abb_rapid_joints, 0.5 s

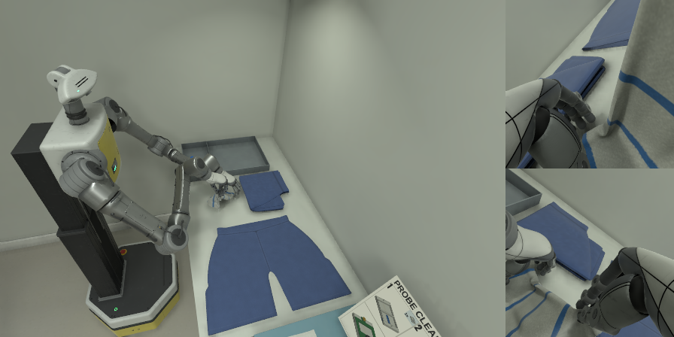R joints 38 24 -58 117 10 -99 71, 568 -34 163, 1 0 -100, 100 1 1, 0, tips 17 43 135, 25 54 136, 6 54 135, -11 52 132. L joints 27 24 -47 93 16 -55 29, 646 81 19, 7 -4 -100, -88 46 -8, 66, tips 11 -5 133, 25 -87 135, 7 -87 135, -11 -88 131. Torso joints 826. Base. Camera 439 -1007 1159, 23 73 -65, 97 -24 6
T_ROB_R: MoveAbsJ [37.8,23.9,-57.5,117.2,10.2,-98.9,71.1], vmax, fine, tool0;
T_ROB_R: g_MoveTo 0.0;
T_ROB_R: Set_thumb [17.3,43.0,134.6];
T_ROB_R: Set_index [25.0,54.1,135.7];
T_ROB_R: Set_middle [6.2,53.6,135.1];
T_ROB_R: Set_ring [-11.2,51.6,131.6];
T_ROB_L: MoveAbsJ [26.6,24.2,-47.1,92.9,16.4,-54.6,29.4], vmax, fine, tool0;
T_ROB_L: g_MoveTo 66.4;
T_ROB_L: Set_thumb [11.2,-4.8,133.0];
T_ROB_L: Set_index [24.8,-87.4,135.2];
T_ROB_L: Set_middle [6.5,-87.4,135.0];
T_ROB_L: Set_ring [-11.4,-88.3,131.5];
Set_torso [826.2];
Set_base [0.0,0.0,0.0];

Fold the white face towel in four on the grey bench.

T_ROB_R: MoveAbsJ [37.8,23.9,-57.5,117.2,10.2,-99.0,71.2], vmax, fine, tool0;
T_ROB_R: Set_thumb [20.2,71.9,121.6];
T_ROB_R: Set_index [20.5,36.4,127.4];
T_ROB_R: Set_middle [6.0,46.3,131.3];
T_ROB_R: Set_ring [-11.2,52.1,131.5];
T_ROB_L: MoveAbsJ [29.6,24.4,-48.6,90.0,21.6,-53.4,25.6], vmax, fine, tool0;
T_ROB_L: g_MoveTo 86.9;
T_ROB_L: Set_thumb [8.9,7.3,131.5];
T_ROB_L: Set_index [24.8,-94.9,135.2];
T_ROB_L: Set_middle [6.5,-94.9,135.0];
T_ROB_L: Set_ring [-11.4,-95.5,131.4];
Set_base [-0.2,0.2,0.0];
